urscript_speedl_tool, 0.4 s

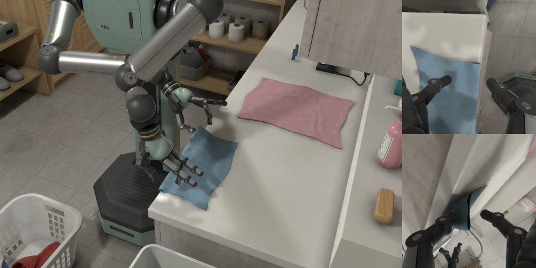R 29 818 1079, 65 50 -57, 72 -64 27, 36, tips 0 -27 145, 23 103 129, 0 26 146, -23 103 129. L -73 828 843, 27 96 -12, -88 29 38, 55, tips 0 37 145, 23 -103 129, 0 -36 147, -23 -101 131. Camera 1759, 2 62 79, 100 -3 0

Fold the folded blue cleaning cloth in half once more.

speedl(in_tool([-0.001, -0.036, -0.062, -0.02, 0.04, -0.14]), a=5) # right
rq_move(184) # right
set_thumb([0.000, 0.000, 0.000]) # right
set_index([0.000, 0.000, 0.000]) # right
set_middle([0.000, 0.000, 0.000]) # right
set_ring([0.000, 0.000, 0.000]) # right
speedl(in_tool([-0.001, 0.002, -0.061, -0.04, -0.06, -0.19]), a=5) # left
rq_move(141) # left
set_thumb([0.000, 0.000, 0.000]) # left
set_index([0.000, 0.000, 0.000]) # left
set_middle([0.000, 0.000, 0.000]) # left
set_ring([0.000, 0.000, 0.000]) # left
